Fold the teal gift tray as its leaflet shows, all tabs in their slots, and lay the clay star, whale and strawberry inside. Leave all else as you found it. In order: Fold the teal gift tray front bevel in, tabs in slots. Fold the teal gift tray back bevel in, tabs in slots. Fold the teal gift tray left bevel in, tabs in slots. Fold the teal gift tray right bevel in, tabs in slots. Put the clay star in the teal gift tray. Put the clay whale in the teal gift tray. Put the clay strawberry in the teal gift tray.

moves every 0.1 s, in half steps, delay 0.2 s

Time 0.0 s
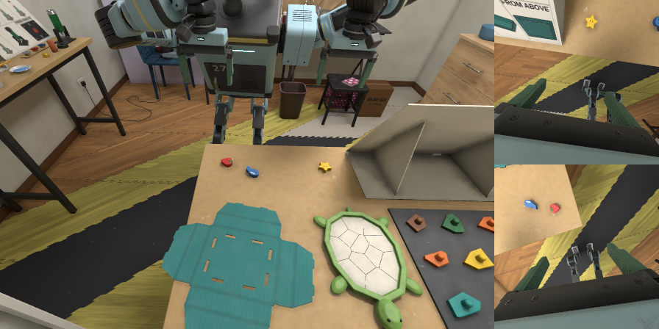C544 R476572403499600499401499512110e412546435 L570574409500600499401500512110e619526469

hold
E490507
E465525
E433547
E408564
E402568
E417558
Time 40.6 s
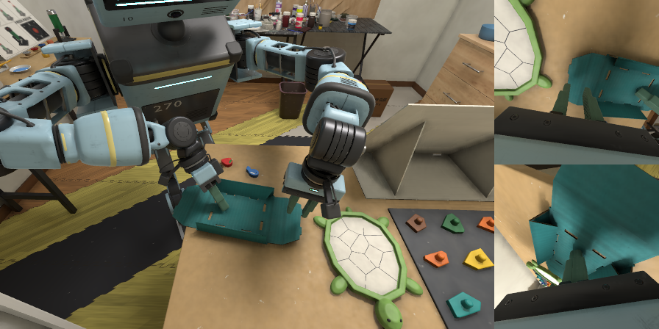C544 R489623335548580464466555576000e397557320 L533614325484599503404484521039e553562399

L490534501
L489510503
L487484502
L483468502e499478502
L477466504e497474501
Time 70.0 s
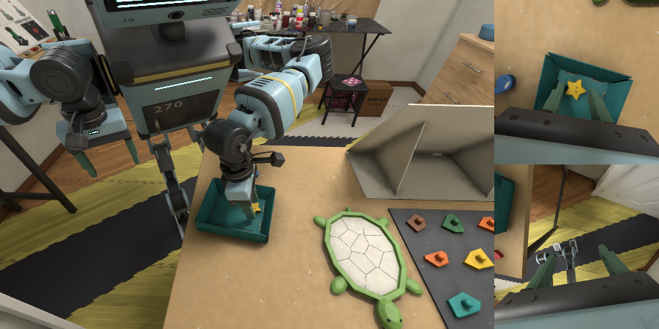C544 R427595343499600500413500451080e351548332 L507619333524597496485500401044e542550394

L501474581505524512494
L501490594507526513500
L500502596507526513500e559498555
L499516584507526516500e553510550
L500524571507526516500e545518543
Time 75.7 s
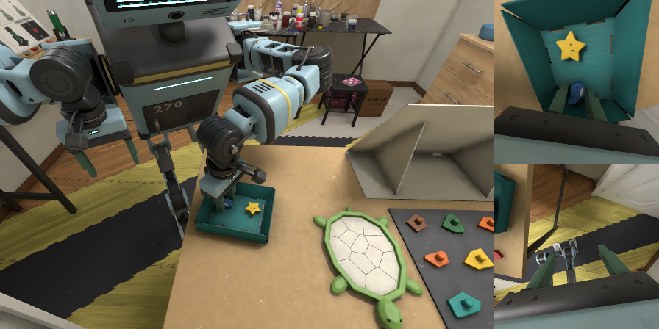C544 R427595343499600500413500451080e352548332 L490623338499600500444500417032e543557393

L500448534500510500504e515468518
L497458567500516500500e533466532
L497474597500518500506
L498488611500518500500
L498500611500518500500
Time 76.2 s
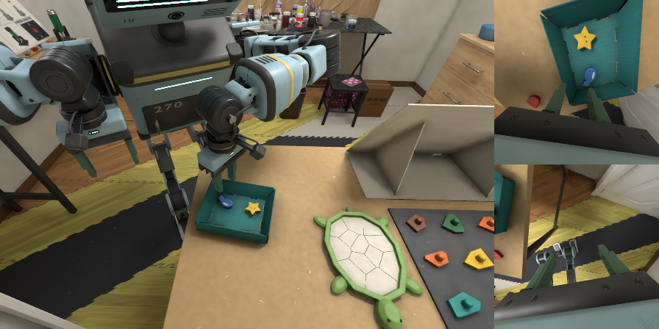C544 R427595343500600500413500451080e351549332 L490611349500600500437500422045e546549397

L497512601502520501500
L498524586503520499500
L499532556503516499500e515508510
L499532527502514501505
L500520509
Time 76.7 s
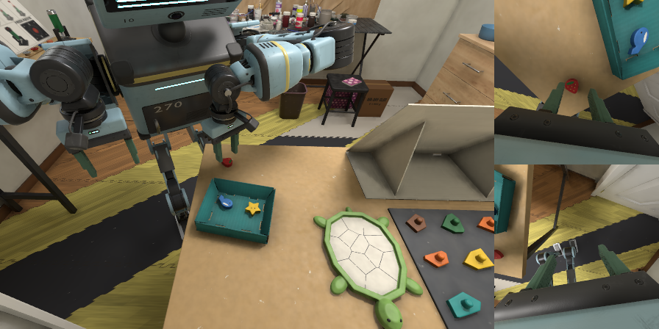C544 R427595343500600500413500451080e351549332 L489613375500600500425500434045e557547406

hold
hold
L500500500500500500505
hold
L500502500500500500497
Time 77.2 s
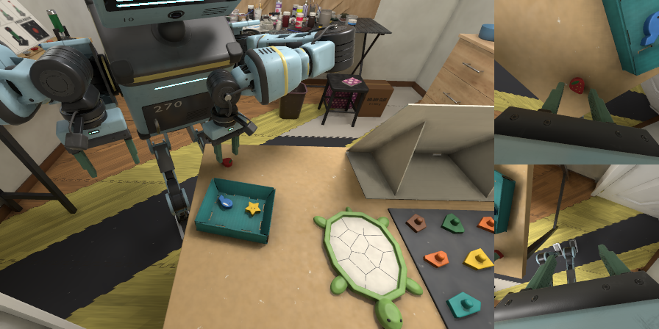C544 R427595343499600500413500451080e351548332 L489617377499600500422500438050e558549407

hold
hold
hold
L498518499500494500500
L498536499501490498500
L498534499
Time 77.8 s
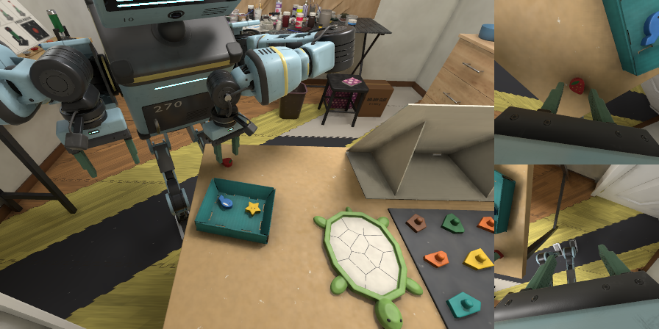C544 R427595343499600500413500451080e351548332 L489617377499600500422500438047e558549407

L498520499
hold
hold
L500500500500500500479
hold
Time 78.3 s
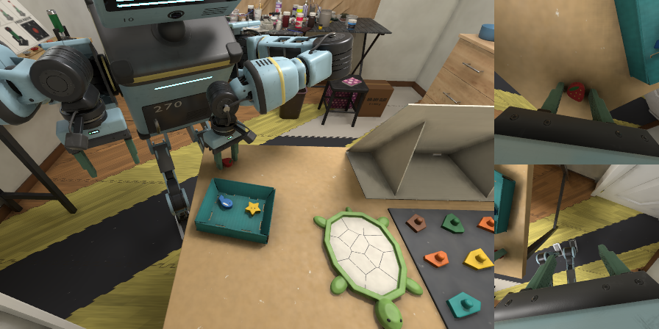C544 R427595343499600500413500451080e351548332 L488624377500600501425501434047e557553405

hold
hold
L500498500
L500488500500500500496
L500474500
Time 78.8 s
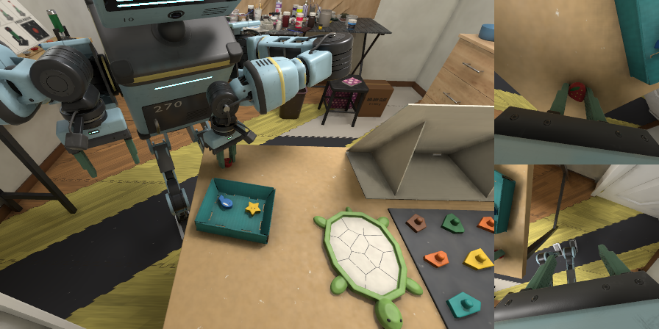C544 R427595343499600500413500451080e351548332 L488624377500600501425501434030e557553405

L500460500
L500454500
L500468500
Le498486504
hold
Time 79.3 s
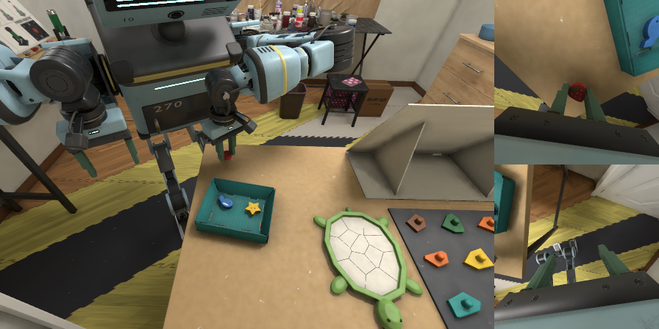C544 R427595343499600500413500451080e351548332 L488615377500600500425500434030e558549406

hold
L503474486500508500500
L504452468500518500500
L506454435500526500500
L507470408500530500500
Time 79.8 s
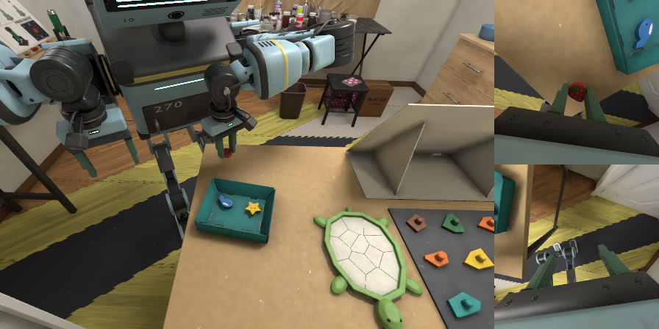C544 R427595343499600500413500451080e351548332 L489611374500600500422500438030e557546407

L509484393500530500500
L511492389500530500500e459512462
L511500389498530499500e455512462
L511506389498532499500e450520459
L509516400498532499500e451526461
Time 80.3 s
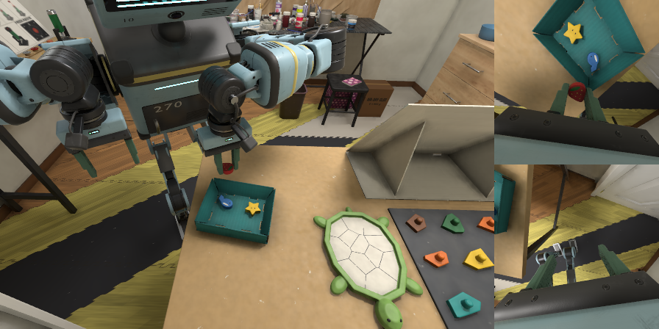C544 R427595343499600500413499451080e352548332 L491604349500600501408500461030e550548400

L508522415498530499500e453528465
L505530446498526499500e470524479
L502530471497522501500
L501522489497514501500
hold
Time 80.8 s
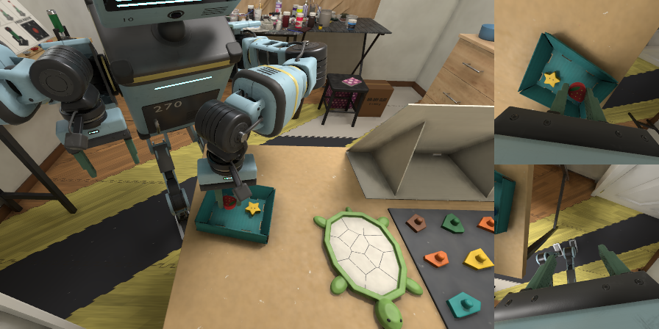C544 R427595343499600500413499451080e352548332 L494610328500600501401500487030e538554390

L500500500500500500500
hold
L498506499
L500528500
L501550498
L501550498500498500500
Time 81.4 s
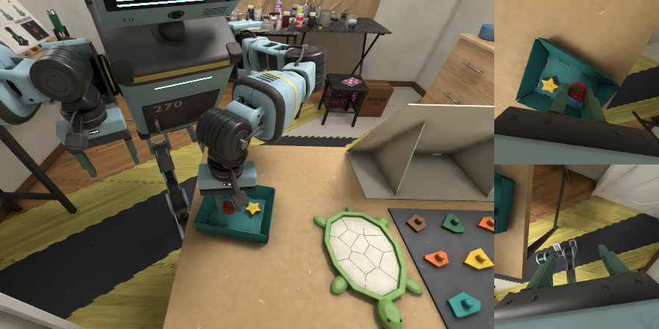C544 R427595343499600500413500451080e351548332 L494612327500600500400500491030e537556390

L500538500
L500520500500500500500
L500510500500500500514
L500504500500500500508
hold
